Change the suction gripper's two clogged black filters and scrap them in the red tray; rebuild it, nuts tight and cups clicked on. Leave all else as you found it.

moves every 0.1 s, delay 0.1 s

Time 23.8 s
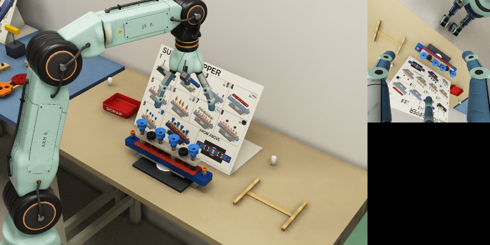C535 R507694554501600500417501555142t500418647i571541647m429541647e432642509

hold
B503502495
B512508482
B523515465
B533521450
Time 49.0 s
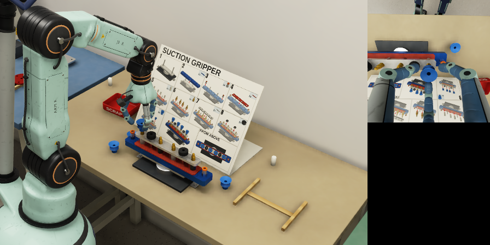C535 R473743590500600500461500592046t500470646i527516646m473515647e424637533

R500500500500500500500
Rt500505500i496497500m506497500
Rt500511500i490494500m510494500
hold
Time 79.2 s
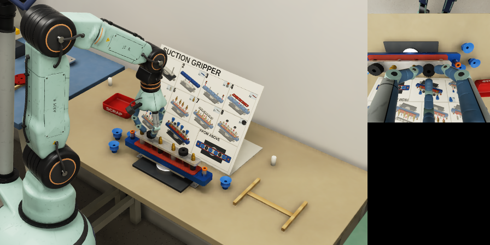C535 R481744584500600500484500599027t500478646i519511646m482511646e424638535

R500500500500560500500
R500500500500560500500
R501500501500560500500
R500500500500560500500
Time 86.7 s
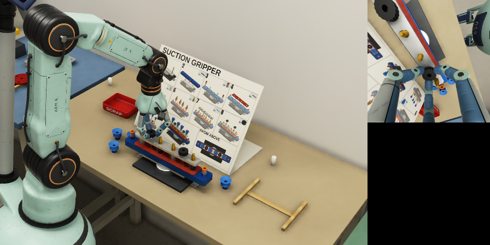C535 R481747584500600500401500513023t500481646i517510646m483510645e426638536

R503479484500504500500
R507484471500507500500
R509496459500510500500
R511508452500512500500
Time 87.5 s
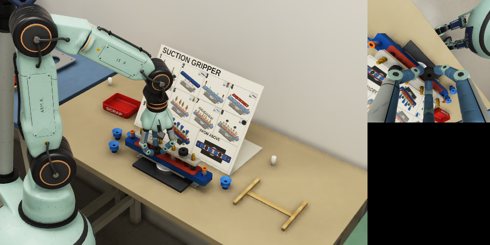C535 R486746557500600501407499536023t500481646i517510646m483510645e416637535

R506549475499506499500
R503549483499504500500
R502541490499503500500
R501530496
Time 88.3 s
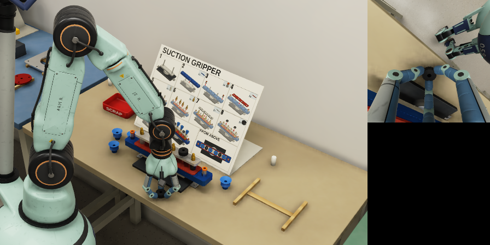C535 R489773545500600500411500546023t500481646i517510646m483510645e438641541

hold
hold
R500501500
R500502500
hold
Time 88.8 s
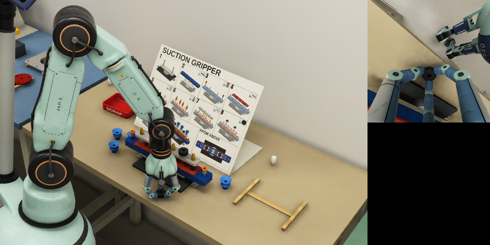C535 R489773545500600500411500546023t500481646i517510646m483510645e438641541

hold
R500500500
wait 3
Rt500506497i491494495m508496496
Rt500501500i498499500m502499500
Rt500498500i501501500m499501500
Rt500497500i503502500m497502500
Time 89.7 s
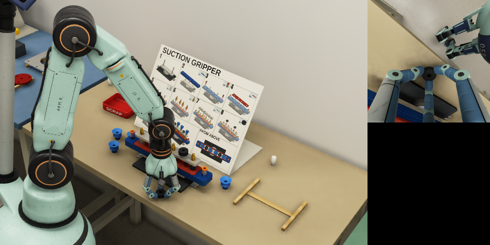C535 R489773545500600500411500546024t500481646i518510646m483510646e438641541

hold
Rt500498500
Rt500498500
Rt500497501i501501501m498501501
Ri502501501
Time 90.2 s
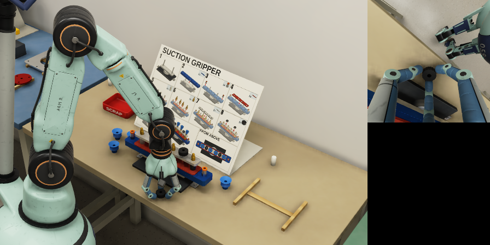C535 R489773545500600500411500546032t500476646i521512646m480512646e438641541

hold
Rt500499500
Rm499500500
hold
R500496500500501500500
R500485501500504500500
R501474502500513500500t500505500i496497500m504498500
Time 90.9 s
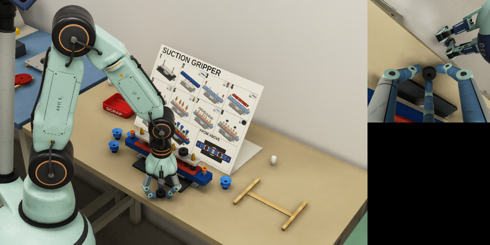C535 R489772545500600500412500547035t500474646i522513647m478513646e438640541

R503464504500530500500
R505463505499544500500t500505500i495497500m504498500
R506469506499552501500t500502500i498499500
R506476508500556501500t500507497i491495496m509495496
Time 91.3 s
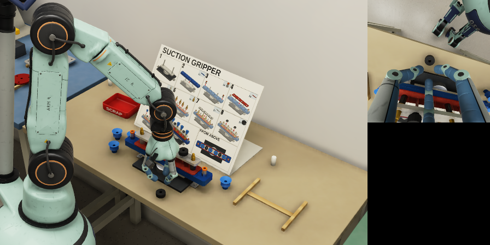C535 R491757547501600500445500584026t500480646i518510647m481511647e426638539

R506482508500556500500t500502500i498499500m502499500
R506485507500556500500t500506498i492495496m507495497
R507488507500556501500t500498502i502502502m498501502
R507489507500557501500t500498501
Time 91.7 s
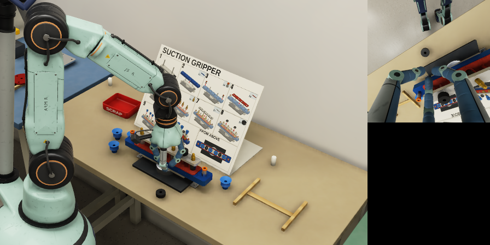C535 R493749550501600500526500597014t500484645i512507644m487507645e422638538

R506491507500556500500
R506492508500557500500
R506493508500557501500i501500500
R506495507500556501500
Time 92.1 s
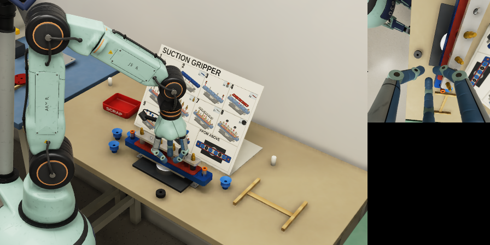C535 R496746553500600500590500544020t500482646i515509647m484509647e423638538

R506496507499556500500
R506496507499556500500
R506496507500556500500
R506498507500556500500
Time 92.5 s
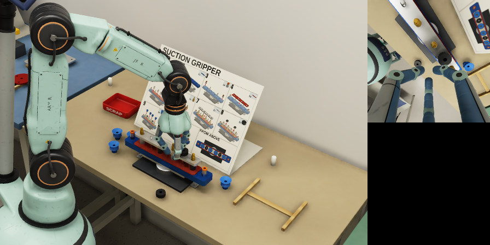C535 R499744556500600500593500462020t500482646i516509647m484509647e425638538

R506499507500557500500
R506499507499557500500
R506500507499557500500
R506501508500556500500
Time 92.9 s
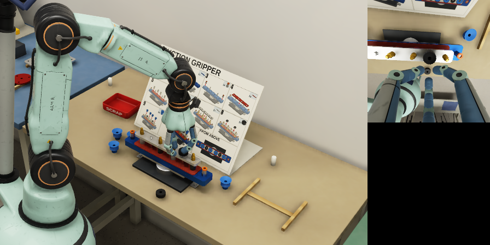C535 R502743560500600500522500403020t500482646i516509647m484509647e429638539

R506502508500556500500
R506503507499556500500
R506505507499556499500
R505507506500551499500
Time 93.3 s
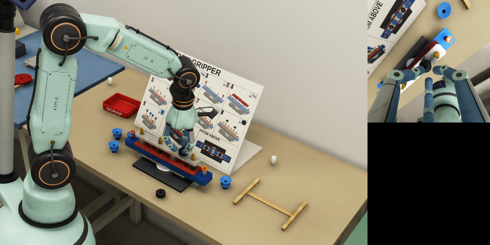C535 R504744562500600500451500413020t500482646i516509647m484509647e432639540

R504510505500539500500
R503510503500525500500
R501507501500512500500
Rt500497502
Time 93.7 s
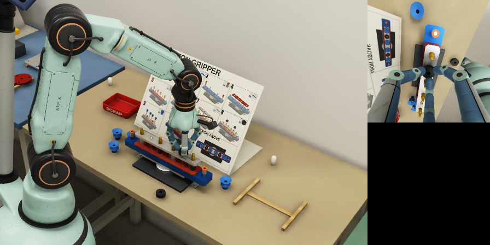C535 R506747564501600500414501448020t500484645i517510647m485511646e435640541

Rm499498500
Rt500496502m499497500
R501505500499490501500t500495503m498497500
R501505500500467501500i499499500
R500506500500448500500t500495503m499497501
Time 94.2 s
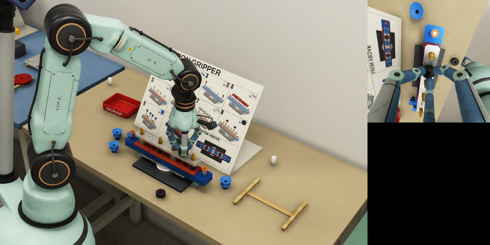C535 R506747564500600500417500445020t500484645i516510647m484511646e435640541

R499505501500441500500t500494503i499498500
R499505501500439500500t500494503
R499506500500439501500t500494503
R500505500500440501500m502499500
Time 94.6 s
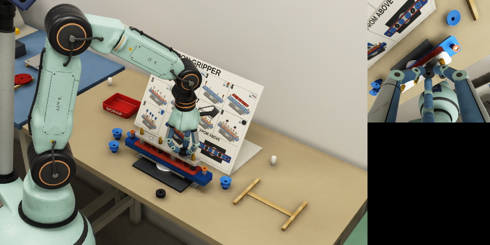C535 R506747564501600500495500400024t500478648i516510647m481508647e435640541

R500503500501439500500m504500499
R500501500501439500500t500503498i498498499
R500500500500440500500t500504498m506501498
R500500501500439500500t500504498m506501498
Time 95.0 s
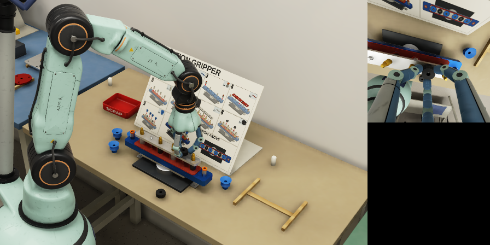C535 R506748564500600500567500426026t500478649i517510647m481507648e435640542

R500500501501441500500i497497498m506502498
R500500500501441500500t500504498m507501498
R500500500501440500500t500504498i496497498m507501498
R500500500500440500500t500504498m507501498
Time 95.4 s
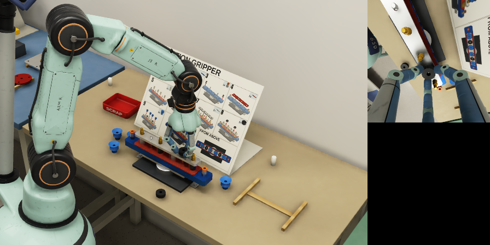C535 R506748564500600500600500507025t500479648i518510647m482509647e435640542

R501500501500441500500t500504498i495496498m508502498
R501501501501439500500t500504498m507504498
R501501501501440501500i495493497m508504498
R500501501500441500500t500504499i494494497m508505498
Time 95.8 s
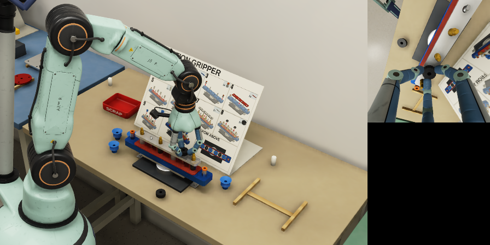C535 R506748564500600500556500583024t500481646i518511647m482507647e435640541

R499501501500440500500t500502499m507504498
R499501500500440500500t500505498i493494496m507498497
R500501500500440500500t500509496i490491495m508489495
R500500500500440500500t500512495i486489492m511486492
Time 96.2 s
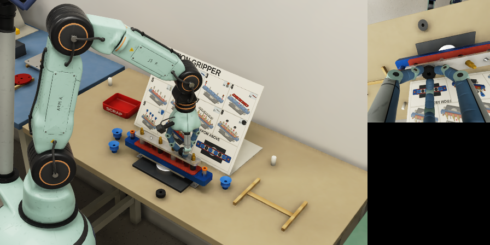C535 R506748564500600500470500595024t500480646i517512647m485512646e435640542

R500500499501440500500t500513494i484488491m514486491
R500500499501440500500i486488491
R501500499500441500500i487488492m514487491
R501500499500449499500
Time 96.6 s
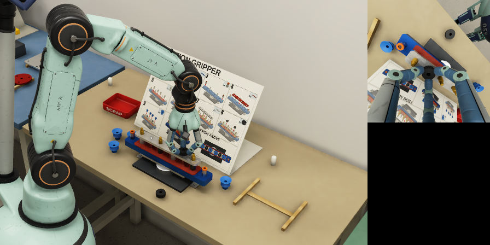C535 R505748565500600500407500536022t500480646i515512647m484509646e435640542

R501500500501473500500
R501500500500492500500i488486492m515486491
Rt500514494
hold
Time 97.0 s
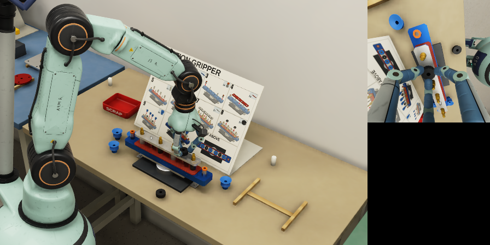C535 R505748564500600500401500490022t500480646i515512646m483509646e435640542

R502498500t500509497i492492496m509491495
R502494500t500502499i498499499m502499499
R501491500500510500500t500498500i501501500m499501500
R501492500500533500500m499500499
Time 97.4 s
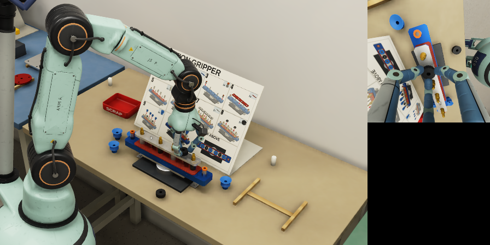C535 R505747564500600500401500490024t500480647i515513647m483509647e435640541

R501497500500552500500t500498500i502501500m498501500
R501500500500559500500i503500500
R500500500499560500500i503499500m499501500
R500500500499559500500i502498500
